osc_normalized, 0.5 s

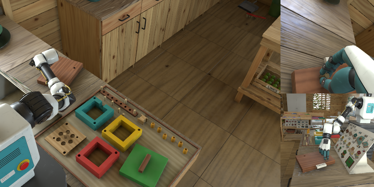R 524 -562 55, 0 0 -100, 96 -29 0, 4, tips 15 35 124, 24 53 125, 6 55 125, -10 43 56, -22 42 51. Base. Camera -661 148 1288, 39 -57 -72, -76 -64 10

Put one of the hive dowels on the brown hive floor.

[0.000, -0.001, -0.002, 0.000, 0.000, 0.000, 0.37, 0.005, -0.070, 0.000, 0.003, 0.107, -0.001, 0.000, 0.094, 0.000, 0.001, -0.010, 0.028, -0.003, -0.004, 0.024, 0.000, 0.000, 0.000]
